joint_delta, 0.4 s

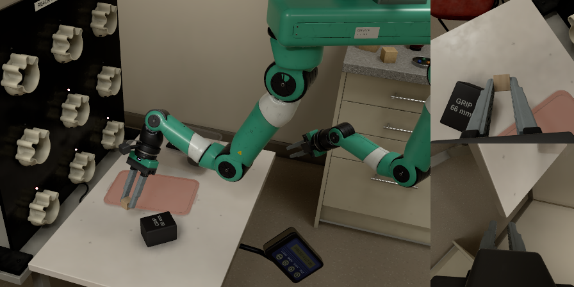R joints -31 1 94 0 -47 -90, 395 39 62, 64 39 -66, 56 34 75, 18. L joints 56 18 95 152 102 66, 121 585 103, -31 37 -88, 75 66 1, 24. Torso joints 259. Base. Camera -1060 532 1040, 83 -13 -54, -13 -99 4

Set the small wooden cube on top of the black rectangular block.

R500500501500500500500 L513306758550475298476 B500500500
